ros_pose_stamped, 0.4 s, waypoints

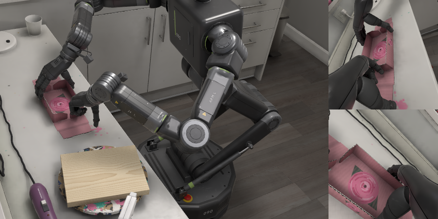R 578 -59 789, 1 0 -100, 98 19 1, 96, tips 13 -16 120, 20 112 120, 3 108 124, -13 107 122, -28 104 102. L 520 113 790, 0 0 -100, -49 87 1, 47, tips 15 -2 125, 15 -85 126, 7 -43 75, -10 -40 66, -22 -39 60. Base. Camera 847 1210 1775, -39 -67 -63, -90 42 10
right_pose: {position: {x: 0.5784, y: -0.0591, z: 0.7893}, orientation: {x: 0.637, y: 0.771, z: 0.001, w: 0.004}}
right_gripper: {position: 0.0960}
right_thumb: {thumb_x: 0.0131, thumb_y: -0.0156, thumb_z: 0.1203}
right_index: {index_x: 0.0202, index_y: 0.1117, index_z: 0.1197}
right_middle: {middle_x: 0.0034, middle_y: 0.1082, middle_z: 0.1244}
right_ring: {ring_x: -0.0129, ring_y: 0.1066, ring_z: 0.1217}
right_little: {little_x: -0.0280, little_y: 0.1043, little_z: 0.1023}
left_pose: {position: {x: 0.5204, y: 0.1126, z: 0.7903}, orientation: {x: 0.253, y: -0.968, z: -0.003, w: 0.001}}
left_gripper: {position: 0.0475}
left_thumb: {thumb_x: 0.0147, thumb_y: -0.0016, thumb_z: 0.1247}
left_index: {index_x: 0.0151, index_y: -0.0849, index_z: 0.1261}
left_middle: {middle_x: 0.0066, middle_y: -0.0433, middle_z: 0.0746}
left_ring: {ring_x: -0.0099, ring_y: -0.0403, ring_z: 0.0659}
left_little: {little_x: -0.0217, little_y: -0.0390, little_z: 0.0595}
base: {forward: 0.0000, left: 0.0000, turn_left: 0.000}

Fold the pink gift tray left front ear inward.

right_pose: {position: {x: 0.5766, y: -0.0564, z: 0.7867}, orientation: {x: 0.635, y: 0.773, z: -0.001, w: 0.001}}
right_gripper: {position: 0.0951}
right_thumb: {thumb_x: 0.0140, thumb_y: -0.0127, thumb_z: 0.1212}
right_index: {index_x: 0.0211, index_y: 0.1075, index_z: 0.1212}
right_middle: {middle_x: 0.0043, middle_y: 0.1043, middle_z: 0.1252}
right_ring: {ring_x: -0.0122, ring_y: 0.1039, ring_z: 0.1231}
right_little: {little_x: -0.0280, little_y: 0.1051, little_z: 0.1019}
left_pose: {position: {x: 0.5400, y: 0.1369, z: 0.7878}, orientation: {x: 0.307, y: -0.952, z: 0.005, w: -0.004}}
left_gripper: {position: 0.0523}
left_thumb: {thumb_x: 0.0144, thumb_y: -0.0010, thumb_z: 0.1246}
left_index: {index_x: 0.0146, index_y: -0.0941, index_z: 0.1249}
left_middle: {middle_x: 0.0066, middle_y: -0.0433, middle_z: 0.0747}
left_ring: {ring_x: -0.0099, ring_y: -0.0400, ring_z: 0.0665}
left_little: {little_x: -0.0213, little_y: -0.0385, little_z: 0.0595}
